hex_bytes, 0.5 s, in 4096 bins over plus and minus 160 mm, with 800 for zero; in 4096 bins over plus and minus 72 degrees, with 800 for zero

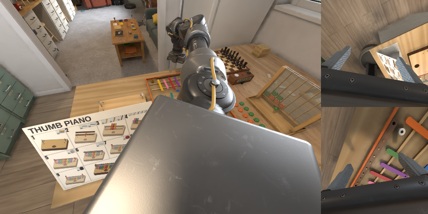R 112 543 783, 0 100 0, 85 0 -52, 110. L -569 221 59, 0 100 0, 41 0 91, 110. Head -66 52. Camera 1390, 0 79 62, 100 0 0

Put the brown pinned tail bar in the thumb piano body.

7A77A185A7FD8005E0000800800800800800800000800800
